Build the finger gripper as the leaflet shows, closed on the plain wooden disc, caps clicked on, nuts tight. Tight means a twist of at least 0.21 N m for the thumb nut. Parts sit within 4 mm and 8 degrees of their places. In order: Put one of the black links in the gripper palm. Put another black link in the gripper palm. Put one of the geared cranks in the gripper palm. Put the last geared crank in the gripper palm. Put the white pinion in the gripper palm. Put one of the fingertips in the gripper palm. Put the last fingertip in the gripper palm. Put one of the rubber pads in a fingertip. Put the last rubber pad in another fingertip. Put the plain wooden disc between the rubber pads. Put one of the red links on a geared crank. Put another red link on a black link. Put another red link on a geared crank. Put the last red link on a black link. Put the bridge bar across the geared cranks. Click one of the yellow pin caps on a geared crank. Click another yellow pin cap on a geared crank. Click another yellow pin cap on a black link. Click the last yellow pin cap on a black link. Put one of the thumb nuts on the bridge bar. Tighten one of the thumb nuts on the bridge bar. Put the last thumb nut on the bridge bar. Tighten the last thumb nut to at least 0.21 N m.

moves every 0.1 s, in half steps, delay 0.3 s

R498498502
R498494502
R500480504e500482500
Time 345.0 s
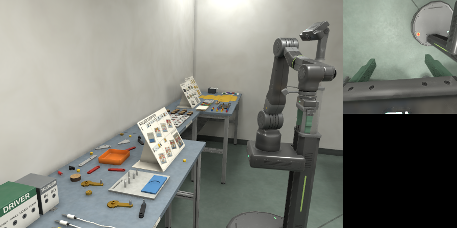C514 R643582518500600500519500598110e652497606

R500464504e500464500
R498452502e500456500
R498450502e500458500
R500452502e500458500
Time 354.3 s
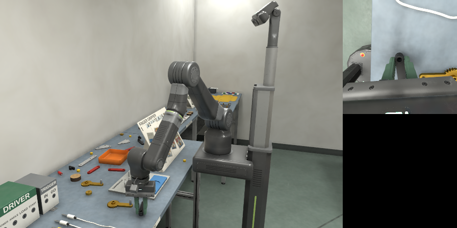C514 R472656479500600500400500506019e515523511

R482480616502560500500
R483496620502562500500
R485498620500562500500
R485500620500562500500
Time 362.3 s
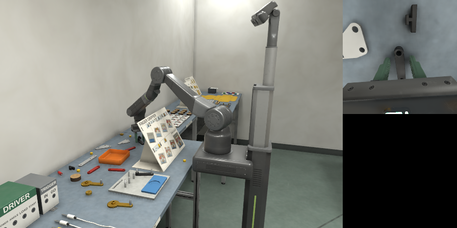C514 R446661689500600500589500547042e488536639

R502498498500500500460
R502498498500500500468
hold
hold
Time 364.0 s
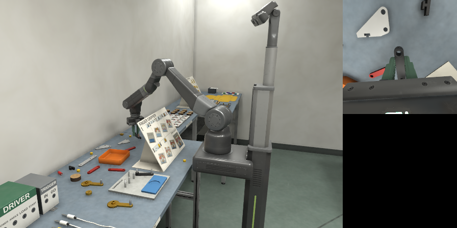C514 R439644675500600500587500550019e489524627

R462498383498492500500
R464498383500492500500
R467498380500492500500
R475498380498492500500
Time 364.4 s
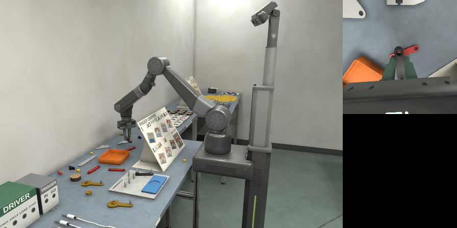C514 R429644650500600500584500555019e484521612

R479498379498492500500
R485498379500492500500
R491498378500492500500
R499498378498492502500
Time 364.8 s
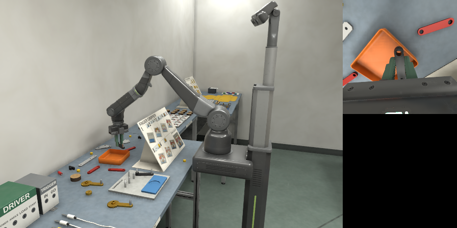C514 R421644624500600500580500560019e482520597

R505498377498492502500
R515498378500492500500
R524498381500492500500
R532498383498492500500
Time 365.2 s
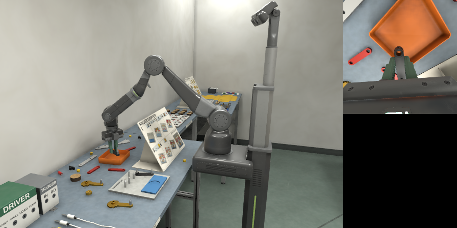C514 R419644597500600500576500565019e482518581

R538496384498492500500
R548498389498492500500
R557498393498492500500
R563498396500492500500
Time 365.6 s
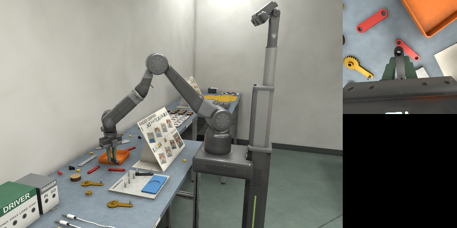C514 R422644573500600501573500569019e485516566

R567498398500492498500
R572500403498492498500
R573502413498494500500
R560506434498496500500
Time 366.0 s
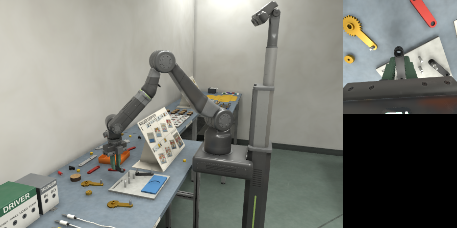C514 R435644545500600501568500573019e493513552

R540512458500496500500
R521510482
hold
hold
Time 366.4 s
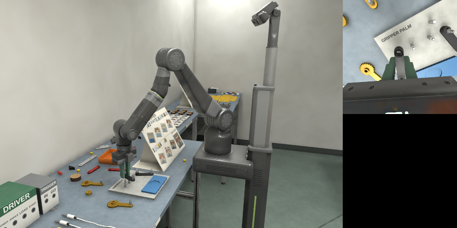C514 R450645526500600500564500577019e501510541

hold
hold
hold
R502498504
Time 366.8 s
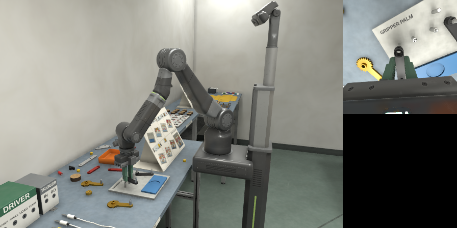C514 R452646524500600500564500577019e502511539

hold
R502498504
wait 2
R502502500
R504508500
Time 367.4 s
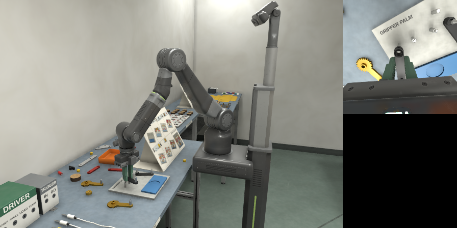C514 R452646524500600500564500577019e502511539

R502518500
R502526502
R502532502
R502532502
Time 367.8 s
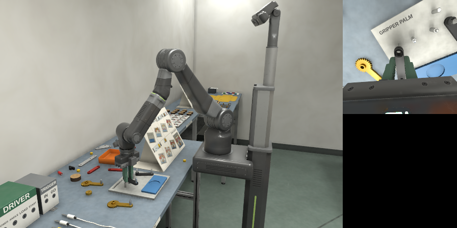C514 R452648524500600500564500577019e502511539

R502530502
R502526502498500500510
R502514502500500500507
hold
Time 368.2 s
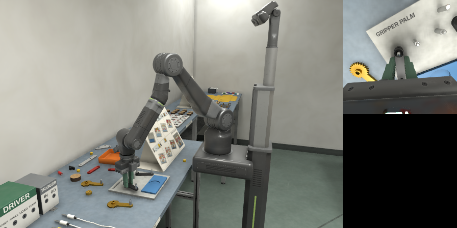C514 R452655524500600500564500577019e498516536

R502500502
hold
hold
R502498500
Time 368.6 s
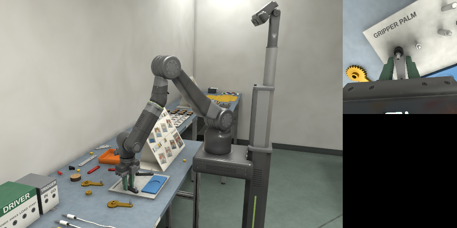C514 R452658524500600500563500577026e496518535

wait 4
R500470502
R492440505498498500516
R467426513498488500500
R438430522500476500500
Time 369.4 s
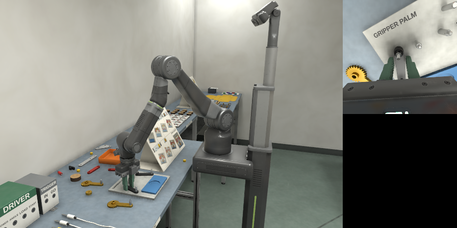C514 R452658524500600500564500577026e496518535

R414452530502466500500
R401478535500462500500
R393494538500460500500
R393502538500460500500
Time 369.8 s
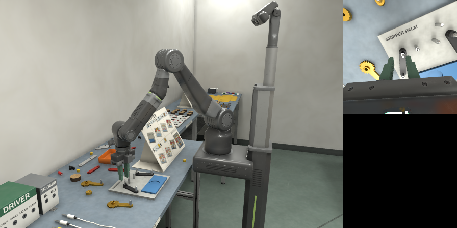C514 R447646526500600500558500581026e499512542

R401516535500462500500
R412532530500466502500
R443540519500478502500
R477538510500490502500
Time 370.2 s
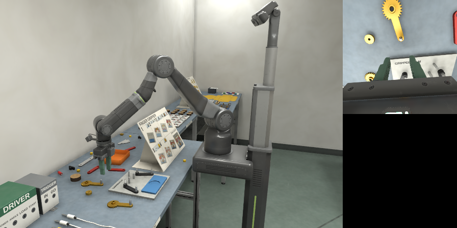C514 R421641534501600500529500596042e488520547

R494522505
R500506502
hold
hold
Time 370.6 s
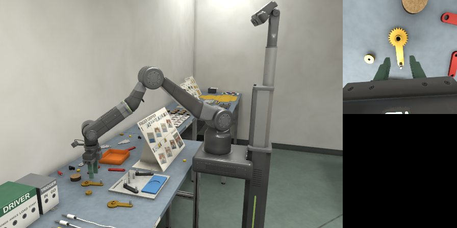C514 R408650539501600500511500599042e478531549

R502522500
R502544498
R502548498
R502536500
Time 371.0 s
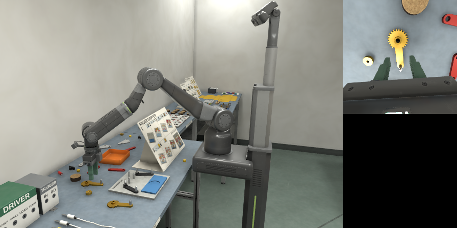C514 R408651539500600500511500599042e478532549

R502518502
hold
hold
R502496502500500500460
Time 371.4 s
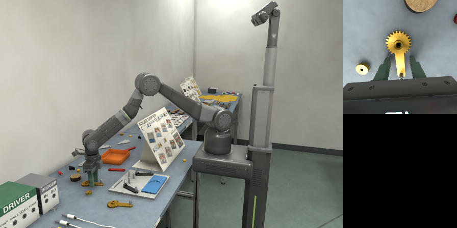C514 R408660539500600500511500599042e475538547

R502498502500500500460
R502498500500500500460
R502498500500500500461
hold
hold
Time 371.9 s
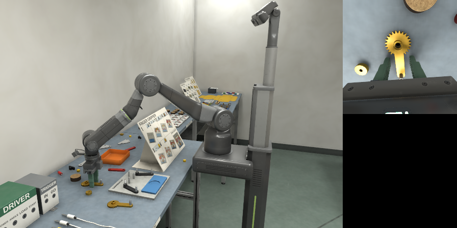C514 R408661539500600500511500599038e475538547

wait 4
R506466501
R516434505
R551424510500496500500
R588438516500492500500
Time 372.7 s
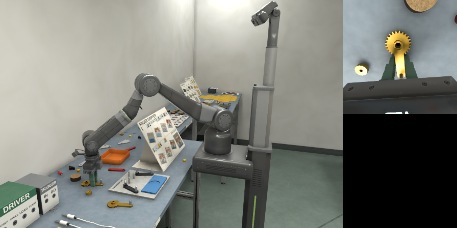C514 R408661539500600500511500599019e475539547

R608460523500492500500
R619482524500492500500
R623496523500490500500
R623498523500490500500
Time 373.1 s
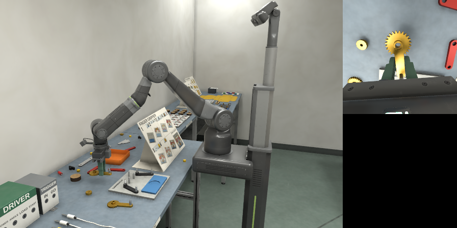C514 R421646541500600500508500600019e484524550

R621498523500490498500
R614502522500490498500
R590508518500492500500
R559512513
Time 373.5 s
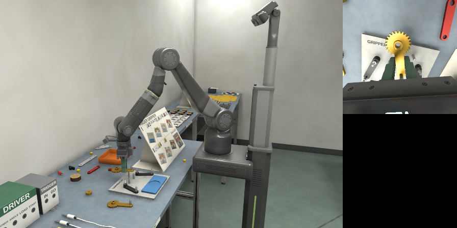C514 R447646546500600500500500600019e496510551

R529508506
R510500503
hold
R500496502500498500500
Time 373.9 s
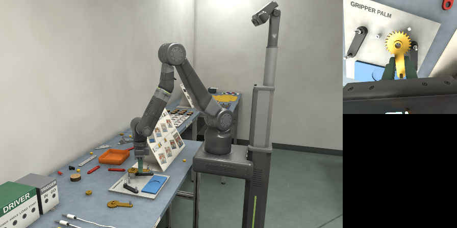C514 R464648549500600500496500600019e502505551

hold
hold
R500502502
R498508500
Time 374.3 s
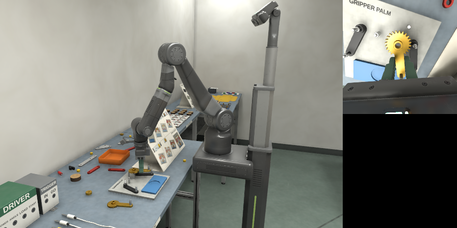C514 R465648549500600500495500600019e502505551

R500516500
R502522502
R502524502
R502524502
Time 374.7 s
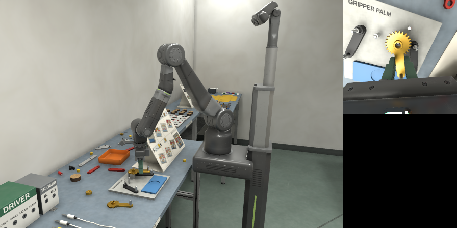C514 R464650549500600500495500600019e501506550

R500524500
R500522502500500500510
R500512502500500500506
hold
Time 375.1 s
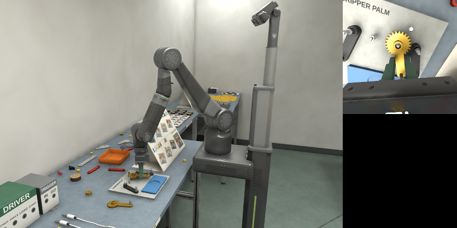C514 R464656549500600500495500600019e498510548

hold
hold
hold
hold
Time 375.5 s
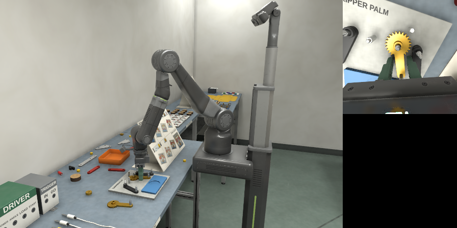C514 R464658549501600500495500600029e495512547

hold
R501470494
R498442482500500502516
R489438449500504502500
R480454413500508500500
R475474394500508500500
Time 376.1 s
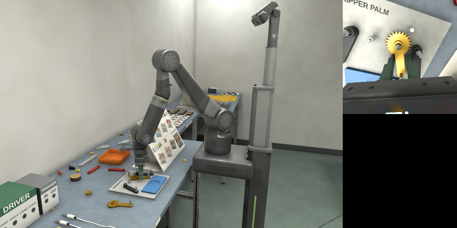C514 R464656549501600500495500600025e497510548

R472490388500508500500
R472498386500510500500
R472500386498510500500
R472504388498510500500
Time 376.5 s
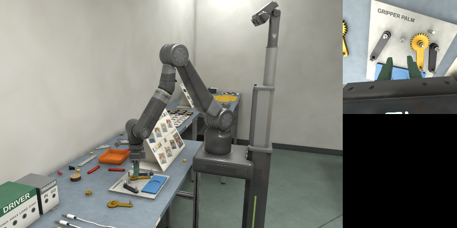C514 R461646535500600500499500600031e505506542

R475510396498508500500
R483520425498506500500
R490526457
R496518482
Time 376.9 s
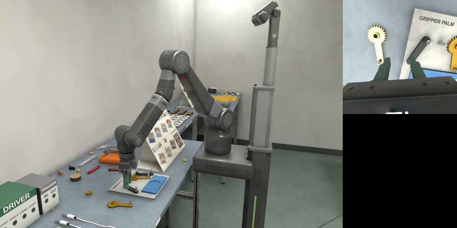C514 R454646510500600501506499600041e505514530

hold
hold
hold
R500522502500504500500
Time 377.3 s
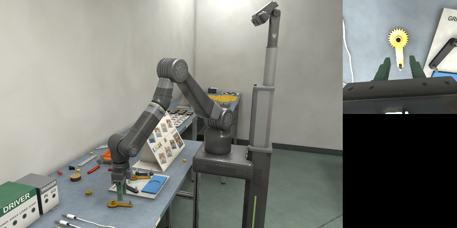C514 R450650495500600500510500600041e503521523

R498546502500506500500
R498548502
R502536502
R502518502
